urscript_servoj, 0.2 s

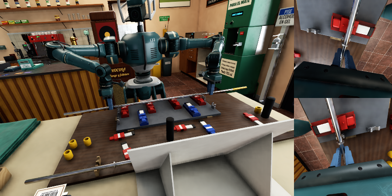R joints 107 61 -124 127 -95 70 -25, 350 -247 80, 1 0 -100, 100 0 1, 13. L joints 90 82 -103 121 -97 79 -50, 352 363 81, 1 1 -100, -100 0 -1, 13. Torso joints 378. Base. Camera 1054 -136 438, -90 13 -43, 17 98 -7
servoj([1.8710, 1.0682, -2.1617, 2.2242, -1.6644, 1.2254, -0.4359]) # right
rq_move(224) # right
servoj([1.5725, 1.4381, -1.7980, 2.1156, -1.6981, 1.3762, -0.8804]) # left
rq_move(224) # left
set_torso([0.378])
set_base([0.000, 0.000, 0.0000])

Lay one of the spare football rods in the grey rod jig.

servoj([1.8685, 1.0701, -2.1611, 2.2229, -1.6638, 1.2215, -0.4389]) # right
rq_move(255) # right
servoj([1.5691, 1.4391, -1.7983, 2.1167, -1.6992, 1.3707, -0.8787]) # left
rq_move(255) # left
